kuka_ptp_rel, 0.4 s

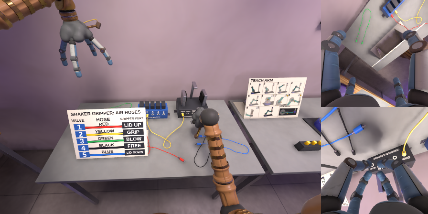R joints 48 12 -53 126 -6 -97 -8, 686 -290 113, 62 -19 -76, 78 30 55, 29, tips 0 -24 179, 24 0 179, 0 25 178, -24 0 179. L joints 46 106 -78 76 -77 105 -57, 765 336 476, 0 0 -100, 0 -100 0, 195, tips 0 110 179, 110 0 179, 0 -110 179, -110 0 179. Torso joints 333. Base. Camera 119 -2 781, 72 -3 -70, -4 -100 0

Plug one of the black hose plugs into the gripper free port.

R: PTP_REL {A1 4.56, A2 -1.54, A3 2.77, A4 0.26, A5 -1.49, A6 -2.11, A7 -7.05}
R: GRIP(29.3)
